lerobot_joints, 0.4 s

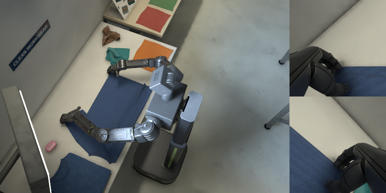R joints 35 43 -45 88 33 -58 35, 589 -270 816, 0 0 -100, 100 0 0, 33, tips 13 16 104, 17 62 105, 3 61 105, -11 62 102, -23 64 92. L joints 59 22 -63 45 37 -48 38, 707 232 816, 0 0 -100, -99 -16 0, 32, tips 13 -17 105, 18 -62 105, 3 -62 105, -11 -62 102, -23 -64 92. Torso joints 739. Base. Camera -87 769 2641, 17 -46 -87, -92 -39 3
{"right_j1.pos": 35.1, "right_j2.pos": 43.0, "right_j3.pos": -45.0, "right_j4.pos": 87.7, "right_j5.pos": 32.7, "right_j6.pos": -57.5, "right_j7.pos": 35.1, "right_grip.pos": 41, "right_thumb_x.pos": 13.1, "right_thumb_y.pos": 16.1, "right_thumb_z.pos": 104.5, "right_index_x.pos": 17.4, "right_index_y.pos": 61.8, "right_index_z.pos": 105.3, "right_middle_x.pos": 3.1, "right_middle_y.pos": 61.4, "right_middle_z.pos": 105.3, "right_ring_x.pos": -10.7, "right_ring_y.pos": 62.0, "right_ring_z.pos": 102.3, "right_little_x.pos": -23.0, "right_little_y.pos": 63.8, "right_little_z.pos": 92.0, "left_j1.pos": 59.1, "left_j2.pos": 21.8, "left_j3.pos": -62.5, "left_j4.pos": 45.3, "left_j5.pos": 37.4, "left_j6.pos": -48.3, "left_j7.pos": 38.5, "left_grip.pos": 40, "left_thumb_x.pos": 12.7, "left_thumb_y.pos": -17.2, "left_thumb_z.pos": 104.8, "left_index_x.pos": 17.7, "left_index_y.pos": -61.9, "left_index_z.pos": 105.4, "left_middle_x.pos": 3.2, "left_middle_y.pos": -61.7, "left_middle_z.pos": 105.2, "left_ring_x.pos": -10.7, "left_ring_y.pos": -61.9, "left_ring_z.pos": 102.0, "left_little_x.pos": -23.3, "left_little_y.pos": -63.7, "left_little_z.pos": 91.8, "t1.pos": 739.3, "forward.pos": 0.0, "left.pos": 0.0, "turn_left.pos": 0.0}

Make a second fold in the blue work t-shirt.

{"right_j1.pos": 34.8, "right_j2.pos": 42.5, "right_j3.pos": -45.2, "right_j4.pos": 86.6, "right_j5.pos": 32.4, "right_j6.pos": -56.6, "right_j7.pos": 34.9, "right_grip.pos": 41, "right_thumb_x.pos": 12.9, "right_thumb_y.pos": 16.4, "right_thumb_z.pos": 104.4, "right_index_x.pos": 17.4, "right_index_y.pos": 61.2, "right_index_z.pos": 105.3, "right_middle_x.pos": 3.1, "right_middle_y.pos": 61.4, "right_middle_z.pos": 105.3, "right_ring_x.pos": -10.7, "right_ring_y.pos": 62.0, "right_ring_z.pos": 102.3, "right_little_x.pos": -23.0, "right_little_y.pos": 63.5, "right_little_z.pos": 92.0, "left_j1.pos": 58.9, "left_j2.pos": 21.0, "left_j3.pos": -62.5, "left_j4.pos": 43.7, "left_j5.pos": 37.3, "left_j6.pos": -47.3, "left_j7.pos": 38.1, "left_grip.pos": 40, "left_thumb_x.pos": 12.7, "left_thumb_y.pos": -16.5, "left_thumb_z.pos": 104.5, "left_index_x.pos": 17.7, "left_index_y.pos": -61.7, "left_index_z.pos": 105.2, "left_middle_x.pos": 3.3, "left_middle_y.pos": -61.7, "left_middle_z.pos": 105.1, "left_ring_x.pos": -10.7, "left_ring_y.pos": -61.9, "left_ring_z.pos": 102.0, "left_little_x.pos": -22.8, "left_little_y.pos": -63.2, "left_little_z.pos": 91.4, "t1.pos": 739.3, "forward.pos": 0.1, "left.pos": 0.0, "turn_left.pos": 0.0}
